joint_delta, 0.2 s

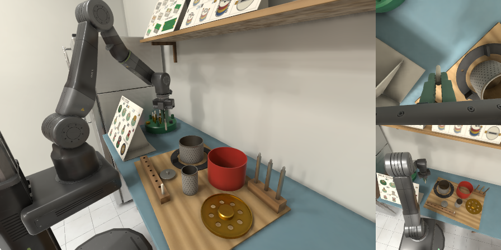R joints -11 35 93 0 52 -20, 521 21 175, -1 -1 -100, 52 -85 0, 9. Torso joints 500. Base. Camera -14 -732 520, 63 67 -39, 72 -70 -4

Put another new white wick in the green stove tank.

R459530433504535539497 B500500500
